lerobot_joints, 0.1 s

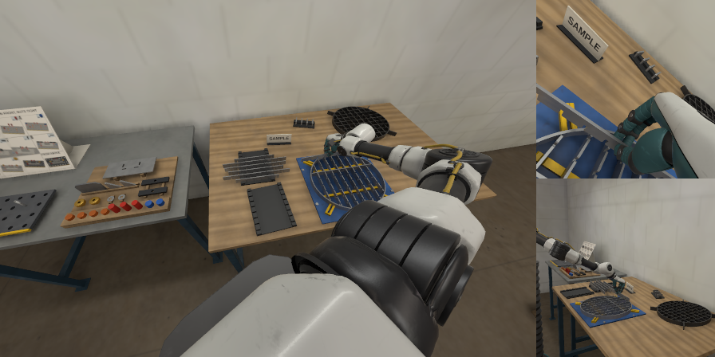R joints -25 75 80 63 -24 25, 367 -674 85, 6 -1 -100, 92 -38 5, 0, tips 15 39 124, 23 54 126, 7 53 126, -10 43 56, -22 41 51. Torso joints 454. Base. Head -38 52. Camera 50 -56 699, 48 -37 -79, -62 -79 0
{"j1.pos": -25.1, "j2.pos": 75.0, "j3.pos": 79.9, "j4.pos": 62.7, "j5.pos": -23.8, "j6.pos": 24.8, "grip.pos": 0, "thumb_x.pos": 14.7, "thumb_y.pos": 39.0, "thumb_z.pos": 124.1, "index_x.pos": 23.4, "index_y.pos": 53.7, "index_z.pos": 125.6, "middle_x.pos": 6.6, "middle_y.pos": 53.0, "middle_z.pos": 125.6, "ring_x.pos": -9.8, "ring_y.pos": 42.8, "ring_z.pos": 55.9, "little_x.pos": -21.6, "little_y.pos": 41.5, "little_z.pos": 51.1, "t1.pos": 454.0, "forward.pos": 0.0, "left.pos": 0.0, "turn_left.pos": 0.0, "pan.pos": -38.1, "tilt.pos": 52.0}

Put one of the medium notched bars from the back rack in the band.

{"j1.pos": -25.3, "j2.pos": 75.2, "j3.pos": 80.2, "j4.pos": 62.2, "j5.pos": -23.8, "j6.pos": 25.6, "grip.pos": 0, "thumb_x.pos": 15.6, "thumb_y.pos": 52.0, "thumb_z.pos": 119.2, "index_x.pos": 21.9, "index_y.pos": 47.1, "index_z.pos": 123.1, "middle_x.pos": 5.4, "middle_y.pos": 46.2, "middle_z.pos": 121.7, "ring_x.pos": -10.0, "ring_y.pos": 42.2, "ring_z.pos": 56.1, "little_x.pos": -21.3, "little_y.pos": 41.5, "little_z.pos": 51.1, "t1.pos": 454.0, "forward.pos": 1.0, "left.pos": -9.1, "turn_left.pos": -3.9, "pan.pos": -38.0, "tilt.pos": 52.0}
